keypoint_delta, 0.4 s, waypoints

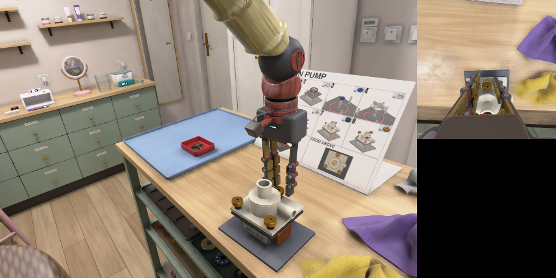R 128 366 513, 1 100 1, 66 0 -75, 32. Camera 466, -4 42 91, 99 11 0

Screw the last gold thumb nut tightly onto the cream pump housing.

R499500500506500486495500515
